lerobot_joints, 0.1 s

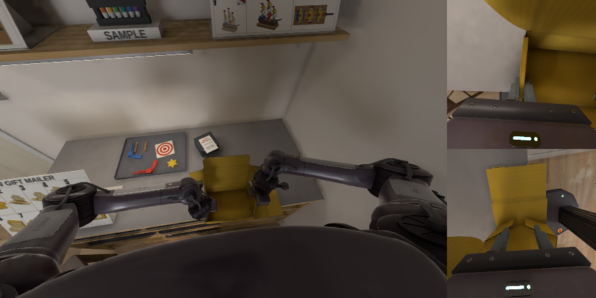R joints 41 53 -79 111 -71 -36 52, 318 -198 883, 0 0 -100, -100 5 0, 53. L joints 49 27 -100 103 -58 -55 -30, 326 44 853, 26 -1 -97, -5 -100 0, 8. Torso joints 887. Base. Head -9 54. Camera 126 -13 1587, 57 -9 -82, -15 -99 0
{"right_j1.pos": 41.5, "right_j2.pos": 53.0, "right_j3.pos": -79.2, "right_j4.pos": 111.0, "right_j5.pos": -70.7, "right_j6.pos": -36.0, "right_j7.pos": 51.5, "right_grip.pos": 48, "left_j1.pos": 49.0, "left_j2.pos": 27.1, "left_j3.pos": -99.6, "left_j4.pos": 102.9, "left_j5.pos": -58.1, "left_j6.pos": -55.3, "left_j7.pos": -29.8, "left_grip.pos": 7, "t1.pos": 886.5, "forward.pos": 0.0, "left.pos": 0.0, "turn_left.pos": 0.0, "pan.pos": -8.6, "tilt.pos": 54.4}

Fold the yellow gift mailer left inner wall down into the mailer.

{"right_j1.pos": 41.2, "right_j2.pos": 52.9, "right_j3.pos": -79.5, "right_j4.pos": 110.7, "right_j5.pos": -70.0, "right_j6.pos": -36.4, "right_j7.pos": 51.0, "right_grip.pos": 49, "left_j1.pos": 49.0, "left_j2.pos": 27.2, "left_j3.pos": -100.2, "left_j4.pos": 102.4, "left_j5.pos": -56.7, "left_j6.pos": -54.9, "left_j7.pos": -30.8, "left_grip.pos": 4, "t1.pos": 886.1, "forward.pos": 0.0, "left.pos": 0.1, "turn_left.pos": 0.0, "pan.pos": -8.6, "tilt.pos": 54.4}
